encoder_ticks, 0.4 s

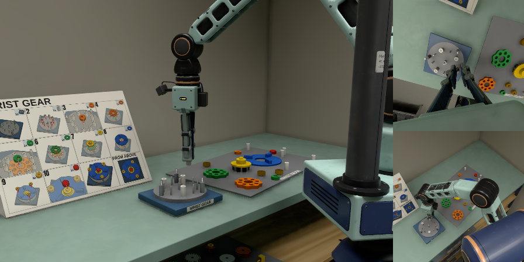R joints -36 32 18 99 -12 51 -10, 351 385 119, 0 0 -100, 94 -35 0, 13. Torso joints 381. Base. Camera -691 492 386, 97 -12 -19, -12 -99 0
1634,2409,2255,3180,1907,2627,1938,13,381,0,0,2048

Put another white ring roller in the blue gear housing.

1551,2409,2268,3191,1907,2616,2028,9,381,0,0,2048
